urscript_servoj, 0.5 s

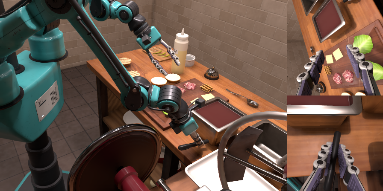R joints -1 57 144 19 62 145, 739 -96 52, 46 29 -84, 52 -85 -1, 14. L joints -10 15 141 -4 47 126, 597 92 240, 68 -7 -73, -68 -43 -59, 50. Torso joints 355. Camera 641 -781 679, -13 82 -56, 98 19 5
servoj([-0.0128, 0.9966, 2.5213, 0.3306, 1.0830, 2.5273]) # right
rq_move(225) # right
servoj([-0.1754, 0.2604, 2.4693, -0.0748, 0.8164, 2.1995]) # left
rq_move(145) # left
set_torso([0.355])

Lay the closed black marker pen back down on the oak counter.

servoj([-0.0261, 1.0767, 2.5395, 0.3123, 1.0631, 2.5490]) # right
rq_move(254) # right
servoj([-0.1029, 0.2172, 2.4351, 0.0531, 0.8285, 2.1718]) # left
rq_move(146) # left
